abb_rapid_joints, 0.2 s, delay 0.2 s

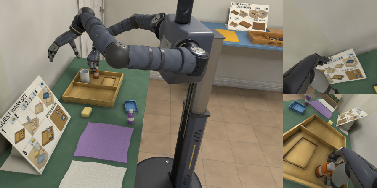R joints 40 74 -71 55 139 -63 -108, 416 -563 77, 0 -1 -100, 45 89 0, 43, tips 15 18 124, 24 76 125, 6 75 125, -10 39 63, -22 40 57. L joints 101 12 -83 87 -116 89 -107, 588 -32 431, 0 0 -100, -100 0 0, 96, tips 15 12 123, 21 -106 124, 4 -106 125, -13 -107 122, -28 -104 102. Torso joints 830. Base. Camera 527 1129 975, -22 -81 -54, -97 22 6
T_ROB_R: MoveAbsJ [39.9,74.0,-70.7,54.9,138.9,-63.4,-107.7], vmax, fine, tool0;
T_ROB_R: g_MoveTo 42.9;
T_ROB_R: Set_thumb [14.7,17.6,124.5];
T_ROB_R: Set_index [24.1,75.6,125.3];
T_ROB_R: Set_middle [6.5,75.4,125.3];
T_ROB_R: Set_ring [-9.8,39.2,63.4];
T_ROB_R: Set_little [-21.7,40.3,56.9];
T_ROB_L: MoveAbsJ [100.5,12.1,-83.3,86.7,-115.9,89.2,-106.7], vmax, fine, tool0;
T_ROB_L: g_MoveTo 96.0;
T_ROB_L: Set_thumb [15.0,12.0,123.1];
T_ROB_L: Set_index [21.1,-105.6,124.2];
T_ROB_L: Set_middle [4.0,-106.2,125.3];
T_ROB_L: Set_ring [-12.6,-106.9,121.5];
T_ROB_L: Set_little [-28.2,-104.4,102.2];
Set_torso [830.2];
Set_base [0.0,0.0,0.0];

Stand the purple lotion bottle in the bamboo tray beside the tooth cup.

T_ROB_R: MoveAbsJ [42.6,79.3,-68.9,63.6,135.5,-64.3,-101.2], vmax, fine, tool0;
T_ROB_R: g_MoveTo 47.4;
T_ROB_R: Set_thumb [14.7,15.6,124.5];
T_ROB_R: Set_index [24.1,78.6,125.3];
T_ROB_R: Set_middle [6.4,78.5,125.3];
T_ROB_R: Set_ring [-9.8,40.0,65.6];
T_ROB_R: Set_little [-21.5,39.5,59.0];
T_ROB_L: MoveAbsJ [100.5,12.0,-83.4,86.6,-115.9,89.2,-106.8], vmax, fine, tool0;
Set_base [-0.1,0.0,0.0];
